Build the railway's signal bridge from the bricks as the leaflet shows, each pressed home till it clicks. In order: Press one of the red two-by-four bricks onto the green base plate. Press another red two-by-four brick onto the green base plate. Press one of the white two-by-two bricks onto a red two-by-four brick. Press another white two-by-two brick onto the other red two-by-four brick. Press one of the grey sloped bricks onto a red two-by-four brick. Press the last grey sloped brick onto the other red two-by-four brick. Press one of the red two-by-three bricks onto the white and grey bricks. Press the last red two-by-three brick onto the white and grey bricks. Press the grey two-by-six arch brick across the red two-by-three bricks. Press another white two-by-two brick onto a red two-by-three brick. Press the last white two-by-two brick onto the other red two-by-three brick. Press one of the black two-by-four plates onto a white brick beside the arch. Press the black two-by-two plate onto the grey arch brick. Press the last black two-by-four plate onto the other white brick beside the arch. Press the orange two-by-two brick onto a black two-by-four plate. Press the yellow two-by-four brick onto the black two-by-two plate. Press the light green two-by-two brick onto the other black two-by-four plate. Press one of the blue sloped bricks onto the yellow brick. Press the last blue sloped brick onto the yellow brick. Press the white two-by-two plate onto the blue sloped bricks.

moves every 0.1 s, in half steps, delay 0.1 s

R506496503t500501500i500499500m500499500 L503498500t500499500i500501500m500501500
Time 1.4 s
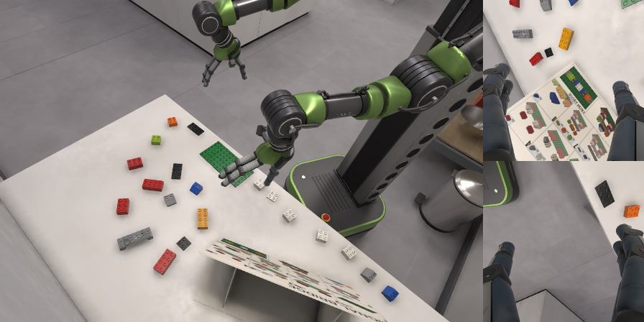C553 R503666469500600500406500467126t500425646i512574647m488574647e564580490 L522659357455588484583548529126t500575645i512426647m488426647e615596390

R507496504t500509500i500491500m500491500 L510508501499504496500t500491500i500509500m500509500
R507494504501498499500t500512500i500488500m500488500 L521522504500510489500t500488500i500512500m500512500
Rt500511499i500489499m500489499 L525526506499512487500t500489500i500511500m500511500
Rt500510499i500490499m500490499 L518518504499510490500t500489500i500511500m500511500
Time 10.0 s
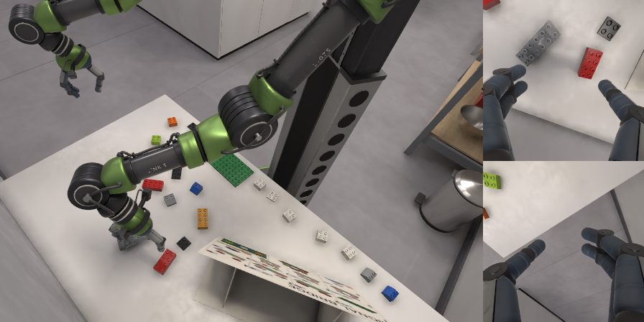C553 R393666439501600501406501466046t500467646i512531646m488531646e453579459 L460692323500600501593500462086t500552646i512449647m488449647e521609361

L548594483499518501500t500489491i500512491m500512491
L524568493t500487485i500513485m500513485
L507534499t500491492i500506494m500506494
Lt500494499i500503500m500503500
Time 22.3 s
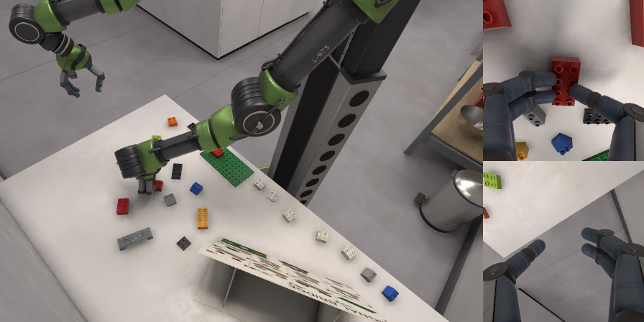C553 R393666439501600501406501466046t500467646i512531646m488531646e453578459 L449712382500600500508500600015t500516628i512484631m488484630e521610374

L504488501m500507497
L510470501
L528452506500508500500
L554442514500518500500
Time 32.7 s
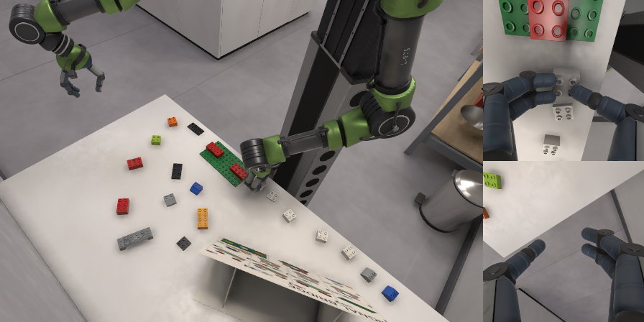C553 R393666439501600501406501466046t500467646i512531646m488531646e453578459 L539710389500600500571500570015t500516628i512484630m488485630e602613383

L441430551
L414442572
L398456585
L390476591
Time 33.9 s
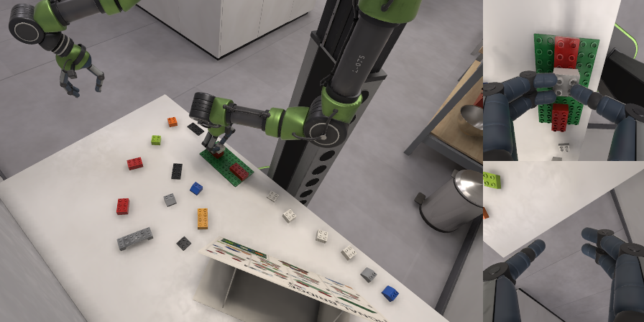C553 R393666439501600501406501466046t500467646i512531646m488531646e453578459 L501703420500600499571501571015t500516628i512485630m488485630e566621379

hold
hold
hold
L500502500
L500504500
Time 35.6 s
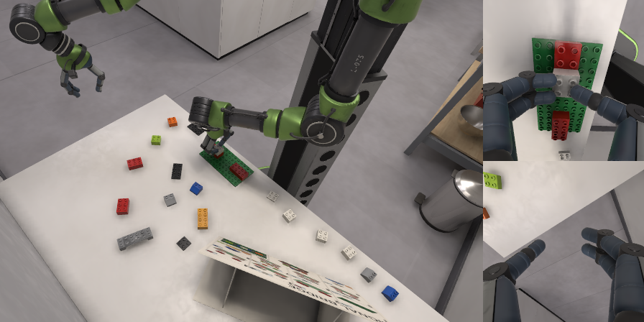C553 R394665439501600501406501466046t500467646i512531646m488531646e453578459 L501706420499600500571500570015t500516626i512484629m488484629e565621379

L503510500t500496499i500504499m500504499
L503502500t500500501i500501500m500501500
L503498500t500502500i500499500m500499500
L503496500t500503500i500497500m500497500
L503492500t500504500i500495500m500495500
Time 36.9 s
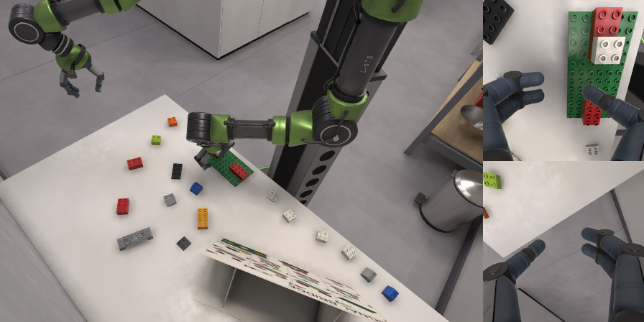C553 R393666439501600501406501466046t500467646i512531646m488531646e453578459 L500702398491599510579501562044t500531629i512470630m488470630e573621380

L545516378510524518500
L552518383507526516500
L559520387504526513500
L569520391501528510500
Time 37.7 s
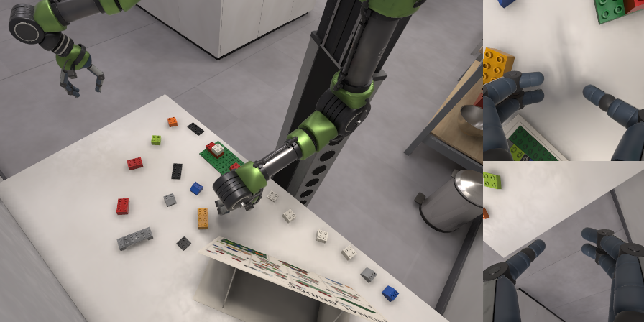C553 R393666439501600501406501466046t500467646i512531646m488531646e453578459 L521708360483596523593508535044t500531629i512470630m488470630e577620390

L616506421503524492500
L623502428504520490500
L629496436504518487500
L634490445506512486500
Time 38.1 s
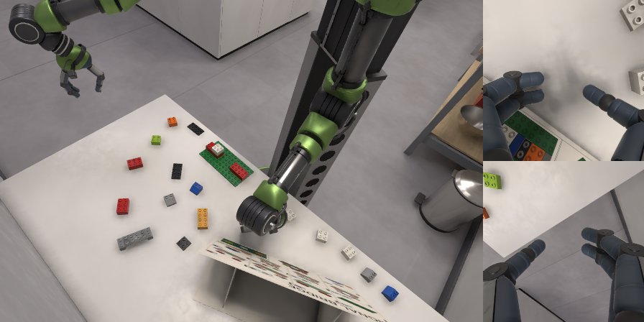C553 R393666439501600501406501466046t500467646i512531646m488531646e453578459 L542709347490595529597503523045t500531629i512470630m488470630e573620394

L637486453506506486500
L637482462504500487500
L637480467500494489500
L637478470496490490500
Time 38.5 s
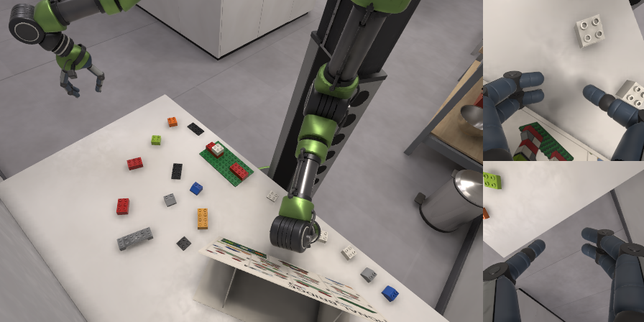C553 R393666439501600501406501466046t500467646i512531646m488531646e453578459 L565706340496595532597497523045t500531629i512470630m488470630e567620396

L637478473492484492500
L637478476487480493500
L636478477482476493500
L637480476477472492500
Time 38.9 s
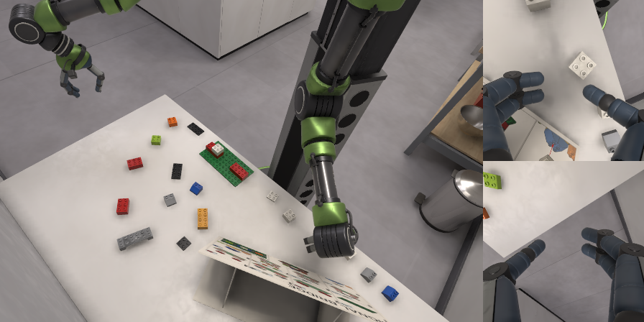C553 R394666439501600501406501466046t500467646i512531646m488531646e453578459 L588702335495597526594496534045t500531629i512470630m488470630e561620395

L636486477472468489500
L617502482467466487500
L589522487466464486500
L540538494473472487500
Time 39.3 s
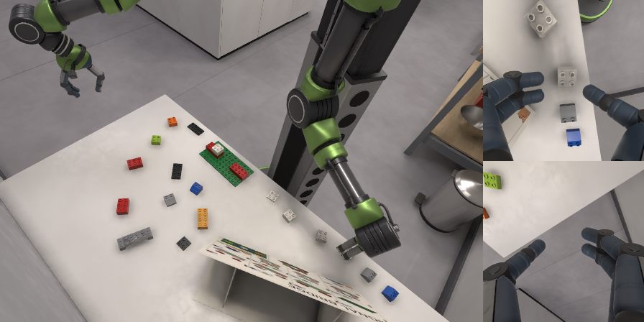C553 R394665439501600501406501466046t500467646i512531646m488531646e453578459 L609702331496600508585499553045t500531629i512470630m488470630e558620391

L499542499483484492500
L483532503
L487516501
hold
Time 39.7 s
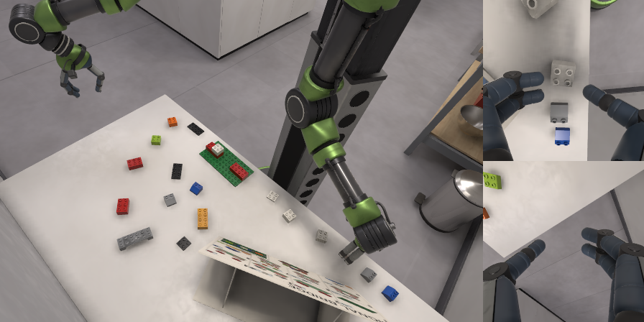C553 R393666439501600501406501466046t500467646i512531646m488531646e453578459 L608708331500600500581500559045t500531629i512470630m488470630e558620392

hold
L501500501
Lt500496500i500504500m500504500
L497504503500504500500t500488500i500512500m500512500
L494510503500506500500t500488500i500512500
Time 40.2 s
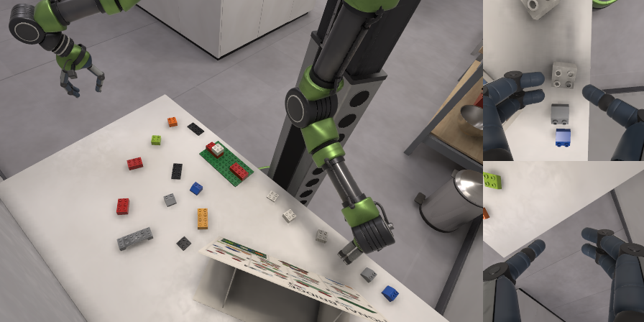C553 R394666439501600501406501466046t500467646i512531646m488531646e453578459 L608708331500600500581500558036t500527629i512474631m488474630e558620392

L494514503500506500500t500498499i500501499m500501500
L499514501t500495498i500504499m500504499
L501510501t500499500i500501500m500501500
L501508501t500495498i500505499m500504499
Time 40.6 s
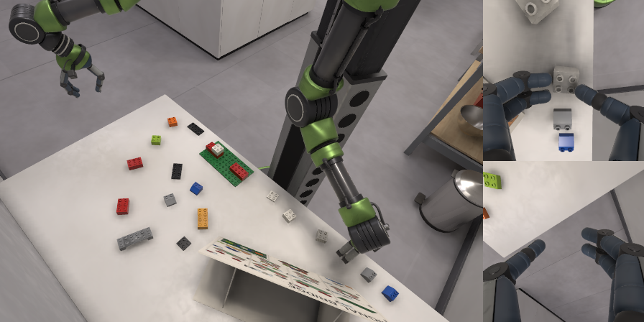C553 R393666439501600501406501466046t500467646i512531646m488531646e453578459 L607711331500600500583500556022t500520628i512480630m488480630e558620392

L501510501t500493497i500506498m500505498
L501510501t500500501i500501501m500502501
L501508501t500500501i500501501m500501501
Lt500499500i500501500m500501500
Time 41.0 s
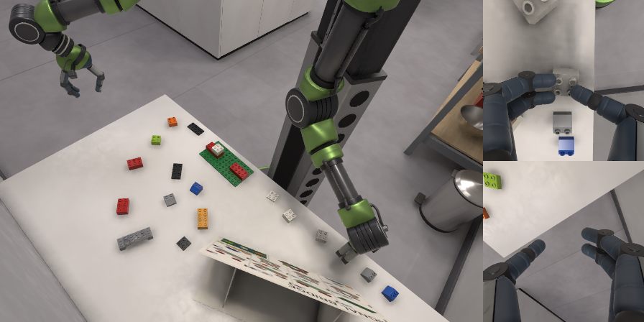C553 R394666439501600501406501466046t500467646i512531646m488531646e453578459 L607712331500600500583500556017t500517628i512483630m488483630e558620392

Lt500502502i500499500m500499500
Lt500503503i500499501m500499501
hold
Lt500499503i500503501m500503501
Lt500497502i500505500m500505500
Lt500496501i500505500m500505500
Lt500499499i500502498m500502498
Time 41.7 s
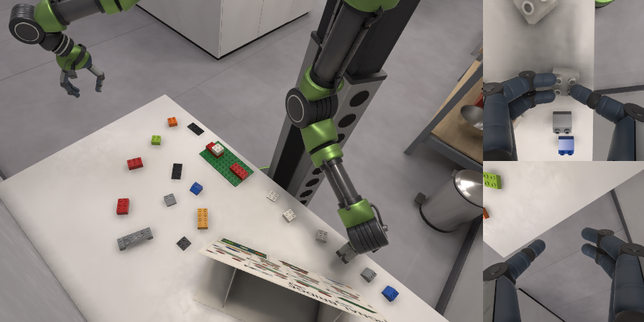C553 R393666439501600501406501466046t500467646i512531646m488531646e453578459 L607712332500600500583500556015t500515629i512484632m488484631e558620392

L499504499t500498498i500503498m500503498
L489492497
L473474493500502500500t500497499
L441466489506508497500t500496498i500503498
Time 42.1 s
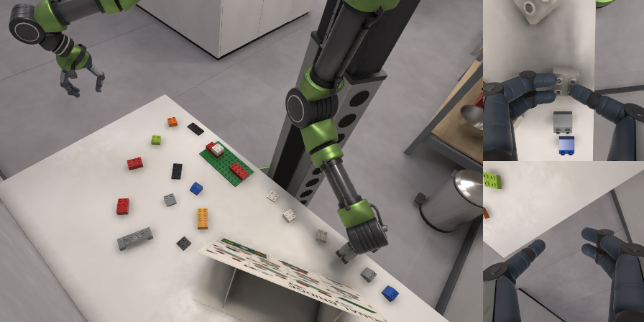C553 R394666439501600501406501466046t500467646i512531646m488531646e453578459 L606711331500600500583500556015t500516629i512484631m488484631e558620393

L411468485511514494500
L391478487514520492500t500495497i500504498m500504498
L385484493516526490500
L384492500513528490500t500494497i500505498m500505498
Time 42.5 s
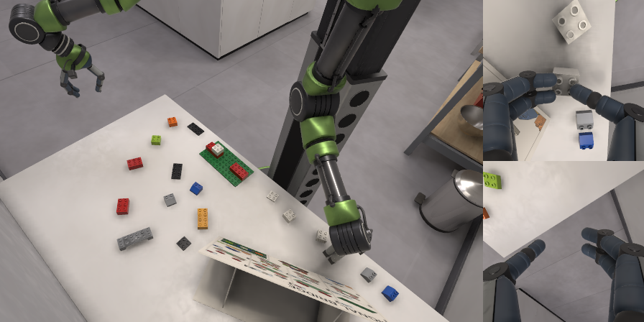C553 R393666439501600501406501466046t500467646i512531646m488531646e453578459 L591706329505600506587492548015t500516629i512484631m488484631e562620396

L384498506511530492500
L383504513507530496500t500493496i500506497
L378506520503530500500
L374508527500528506500t500491495i500507497m500506497
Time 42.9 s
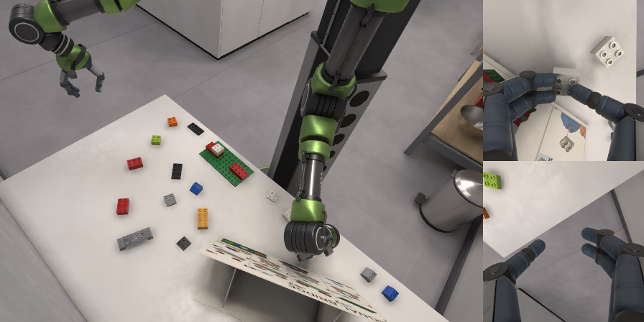C553 R394666439501600501406501466046t500467646i512531646m488531646e453578459 L571706330513599510594485531015t500516629i512484631m488484631e569620395

L371510535497524511500
L371510547496516516500
L371508558496508521500
L374502569497498525500
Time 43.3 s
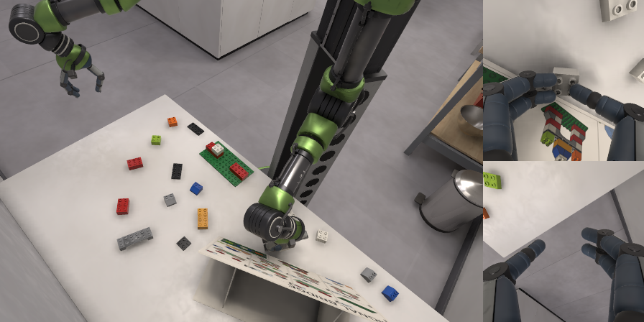C553 R393666439501600501406501466046t500467646i512531646m488531646e453578459 L548707336509599507598489519015t500516629i512484631m488484631e574620392

L376496579499490527500
L383488589501482530500
L391480598506474528500
L405470606509466525500
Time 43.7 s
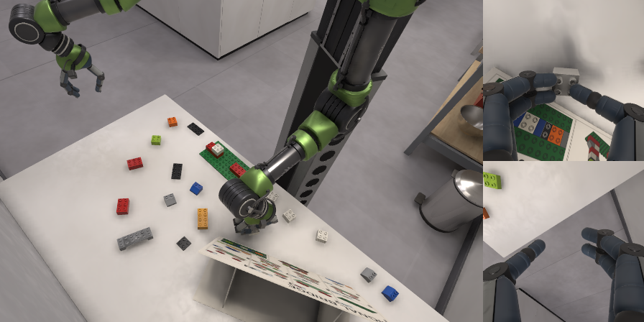C553 R393666439501600501406501466046t500467646i512531646m488531646e453578459 L527707350495600505597504525015t500516629i512484631m488484631e579619390

L417460612511462523500
L434452617514458517500
L449446622516456513500
L470442623516456504500
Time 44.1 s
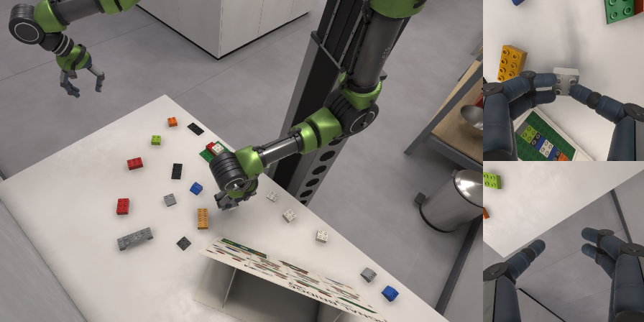C553 R393666439501600501406501466046t500467646i512531646m488531646e453578459 L512700369482598507588513546015t500516629i512484631m488484631e585618388

L492442622511460497500
L516450617507464487500
L535462609500470480500
L547494592493480473500
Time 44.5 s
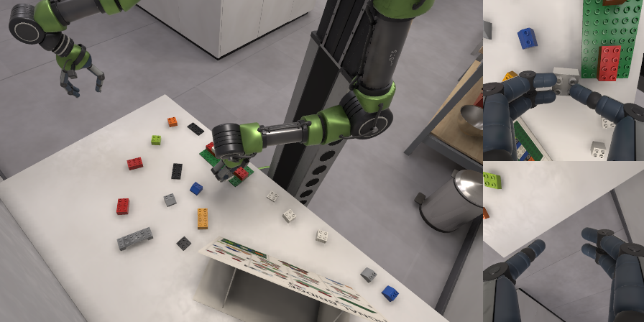C553 R394666439501600501406501466046t500467646i512531646m488531646e453578459 L511691389483598507575508566015t500516629i512484631m488484631e592617381

L548526573489488472500
L531548554491496477500
L511554537496498487500
L500554520
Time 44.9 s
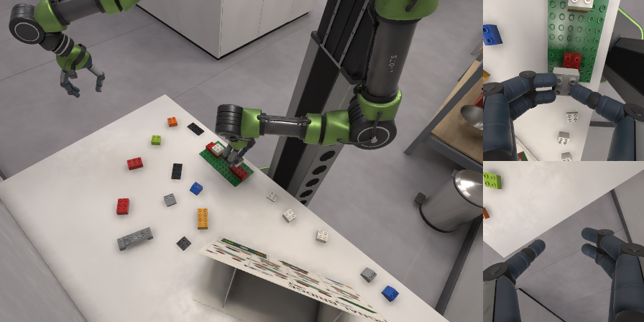C553 R394666439501600501406501466046t500467646i512531646m488531646e453578459 L518695401498600500571502570015t500516629i512484631m488484631e589618375

L499550510
L501534504501500499500
L501516501
L503504500
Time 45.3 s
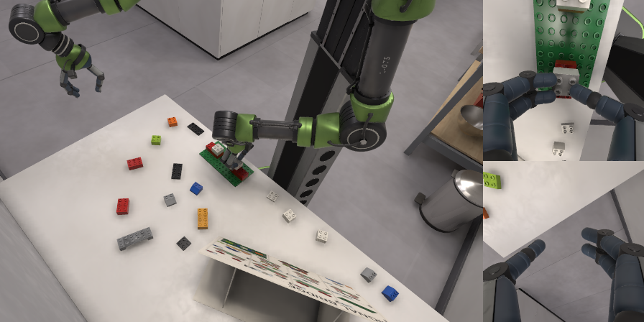C553 R393666439501600501406501466046t500467646i512531646m488531646e453578459 L518703403500600500571500571015t500516629i512484631m488484631e586618376

hold
hold
L501502501500498500500
L501506501
L501510501
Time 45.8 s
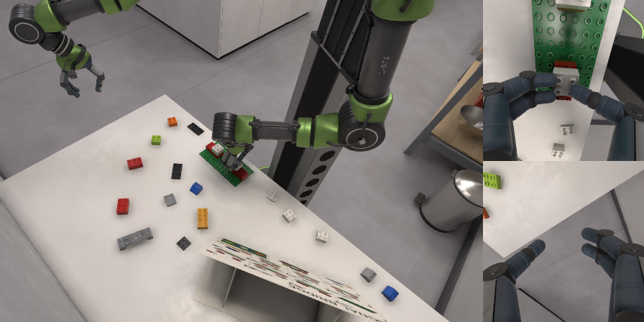C553 R393666439501600501406501466046t500467646i512531646m488531646e453578459 L518703403500600500571500571015t500516629i512484631m488484631e586618376

L501512499
L501514499
L501518499
L503520500
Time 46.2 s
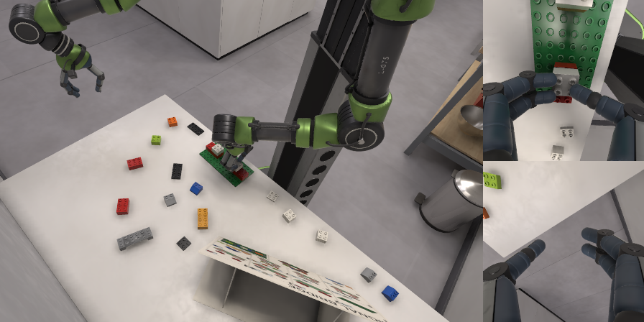C553 R394666439501600501406501466046t500467646i512531646m488531646e453578459 L518705403500600500570500571015t500516628i512484631m488484630e585619376

L503522500
Li500508497m500508497
hold
L501518499497498500500
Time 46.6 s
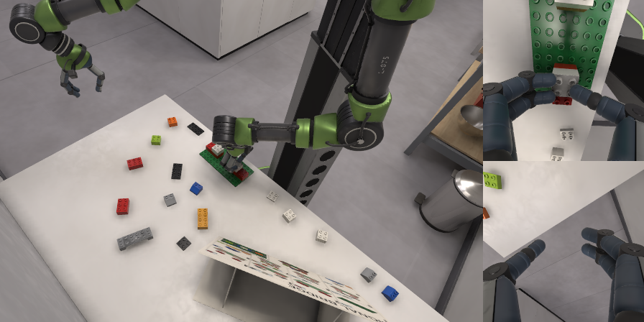C553 R394665439501600501406501466046t500467646i512531646m488531646e453578459 L518706403500600500570500571015t500516627i512484630m488484630e585619376

hold
hold
hold
L503510500t500493498i500506498m500506498
L503504500t500498499i500502499m500502499
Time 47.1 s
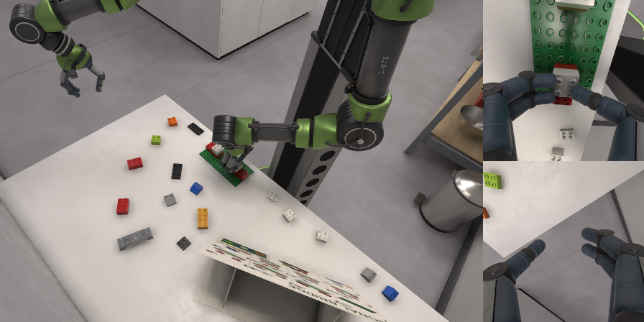C553 R394665439501600501406501466046t500467646i512531646m488531646e453578459 L518706403500600499570501571015t500516627i512484630m488484630e585619376

L503500500t500501500i500499500m500499500
L503498500500500500500t500502500i500498500m500498500
L503494500t500504500i500496500m500496500
L500486500t500505500i500495500m500495500
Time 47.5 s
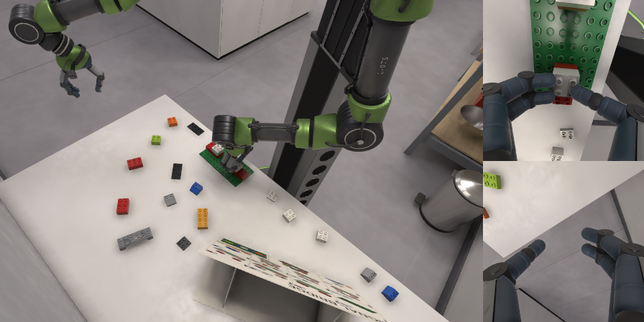C553 R393666439501600501406501466046t500467646i512531646m488531646e453578459 L518705403500600499570500571019t500518627i512482630m488482629e585619376

L489470492500502500500t500512502i500488501m500488501
L470456482500506500500t500511502
L432458460500510503500t500509502
L395472441500514506500
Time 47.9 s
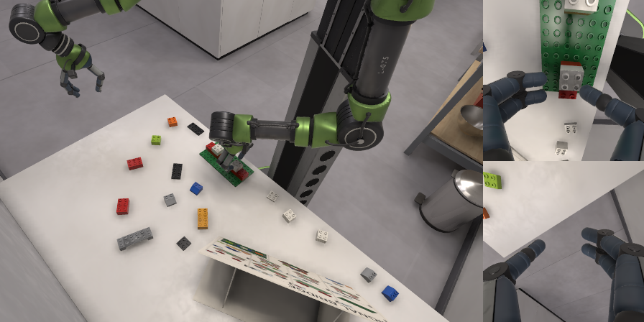C553 R394665439501600501406501466046t500467646i512531646m488531646e453578459 L513699400500600500572500569041t500530629i512471631m488471630e583619377

L368490428499516507500m500498500
L360502422497518508500i500499500
L363510420496518507500
L370516418497520506500
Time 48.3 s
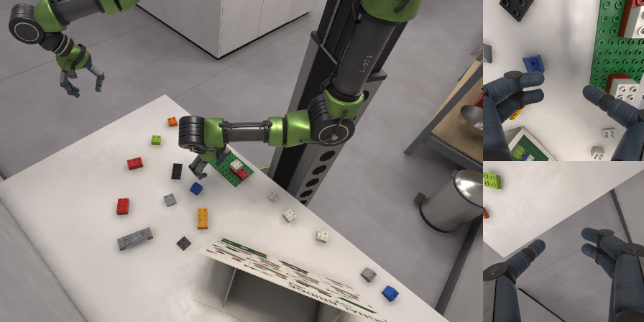C553 R393666439501600501406501466046t500467646i512531646m488531646e453578459 L490699388495600500579504562045t500531629i512470631m488470630e563621380

L381522421496520501500
L394526425497522497500
L417528436499520493500
L438530449500518492500
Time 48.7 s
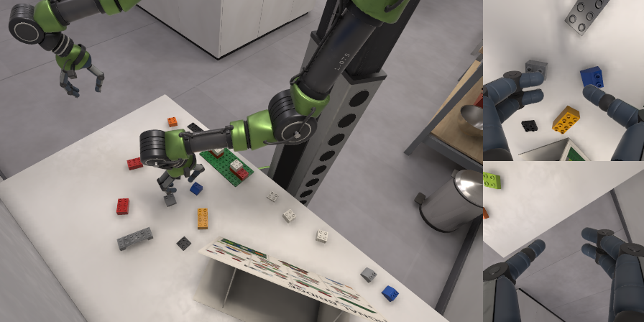C553 R393666439501600501406501466046t500467646i512531646m488531646e453578459 L470704374496600500586503551045t500531629i512470631m488469630e538617376

L463530466501512493500
L480528480
L493518490499502499500
hold
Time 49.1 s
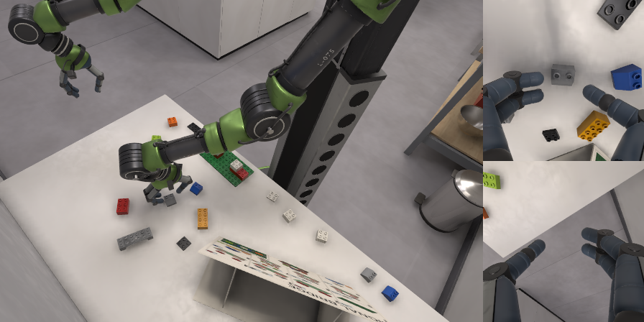C553 R393666439501600501406501466046t500467646i512531646m488531646e453579459 L465709370500600500589500547045t500531629i512470631m488469630e526613374

hold
L501498501500500500500
hold
hold
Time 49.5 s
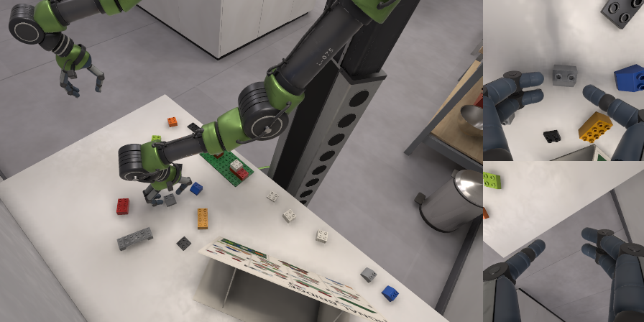C553 R393666439501600501406501466046t500467646i512531646m488531646e453578459 L465709370500600500589500546045t500531629i512470631m488469630e525612374

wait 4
L503498500
hold
hold
L504520501
L506538500
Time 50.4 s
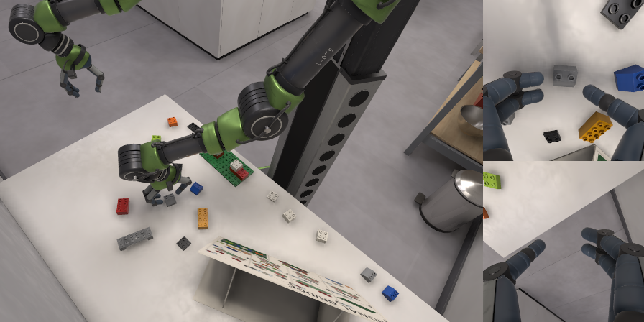C553 R393666439501600501406501466046t500467646i512531646m488531646e453578459 L465709370500600500589500546045t500531629i512470631m488469630e525612374

L506542500500498500500
L506530500
L503514500
hold
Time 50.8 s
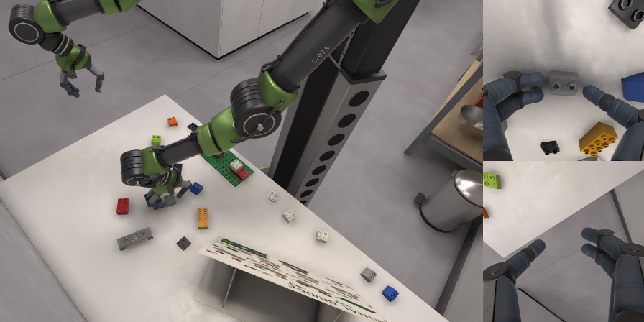C553 R393666439501600501406501466046t500467646i512531646m488531646e453578459 L465716370500600500588500547045t500531629i512470631m488469630e520610373

hold
hold
Lt500496500i500504500m500504500
Lt500488500i500512500m500512500
hold
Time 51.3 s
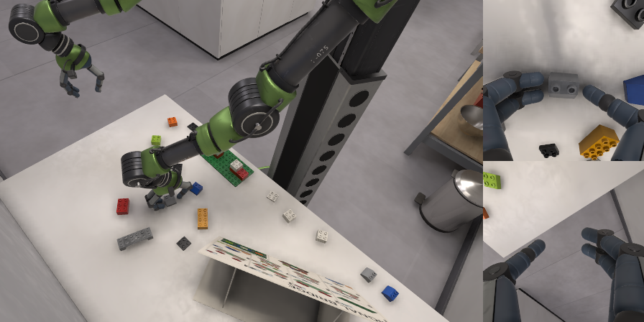C553 R393666439501600501406501466046t500467646i512531646m488531646e453578459 L465716370500600500588500547041t500529629i512472631m488471630e520610373

Lt500496498i500503499m500503499
Lt500492495i500506497m500505497
Lt500486491i500510494m500509495
Li500511495m500511495
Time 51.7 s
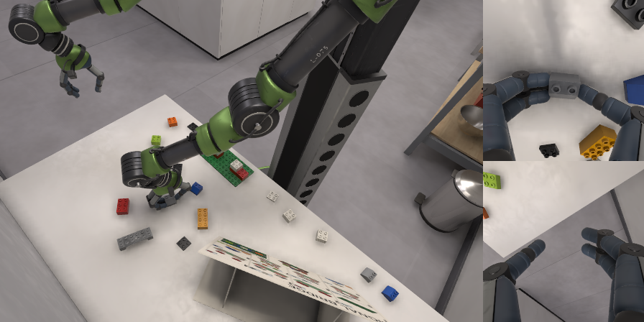C553 R393666439501600501406501466046t500467646i512531646m488531646e453578459 L465716370500600500588500547027t500522628i512478630m488477630e520610373

Lt500487493i500512495m500512495
Lt500488494
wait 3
L501486501
L503472503
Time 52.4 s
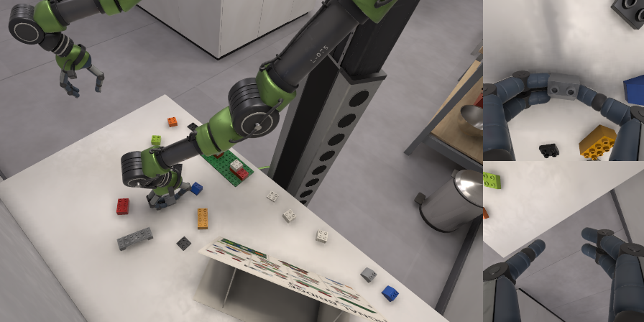C553 R393666439501600501406501466046t500467646i512531646m488531646e453578459 L465716370500600500588500547026t500521627i512478630m488478630e520610373

L508458506499498501500
L520450508499496504500
L534448517497492506500
L548452525499488507500
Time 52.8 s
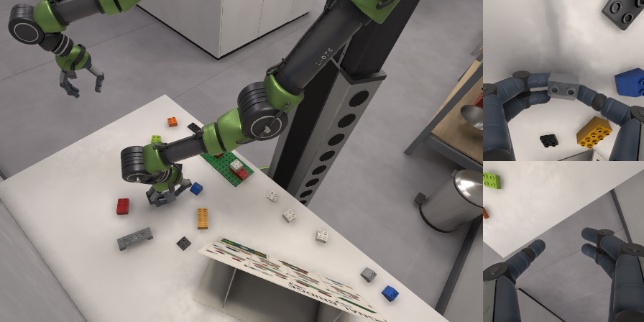C553 R393666439501600501406501466046t500467646i512531646m488531646e453579459 L467709370499600499587501548026t500521627i512478630m488478630e531615375

L564458535499486507500
L578464544500484508500
L595470549499484507500
L608474554499482504500
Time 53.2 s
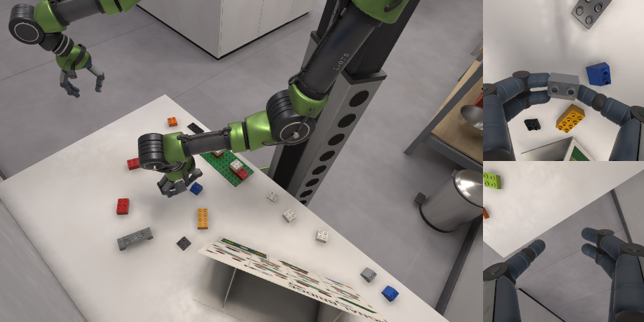C553 R393666439501600501406501466046t500467646i512531646m488531646e453578459 L477702376494600498583506556026t500521627i512478630m488478630e551620378

L619480556500482500500
L625484556500484497500
L630490556501486496500
L630496556499486496500
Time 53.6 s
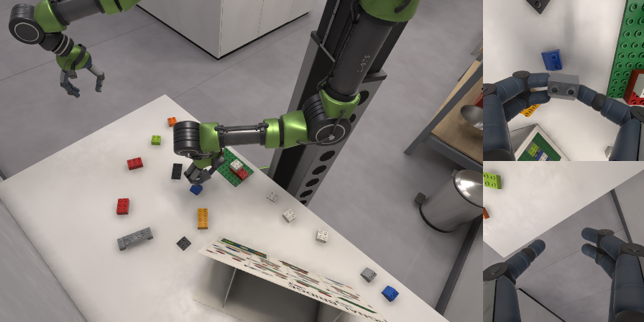C553 R393666439501600501406501466046t500467646i512531646m488531646e453578459 L497698386494600497577507564026t500521627i512478630m488478630e574621380

L626506555499484496500t500488495
L613514551499486499500
L589524541500488500500
L564530530500490500500
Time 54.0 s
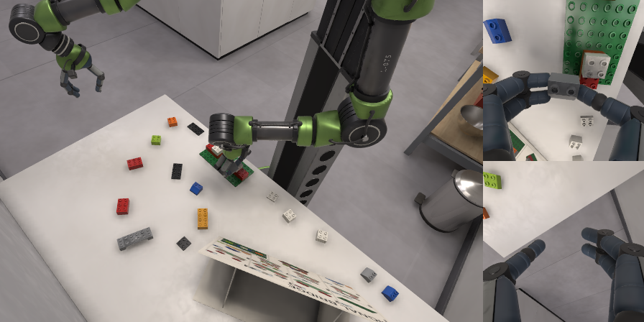C553 R394666439501600501406501466046t500467646i512531646m488531646e453578459 L518700395496600495571507570026t500521628i512478630m488478629e591617376

L535524516
hold
hold
hold
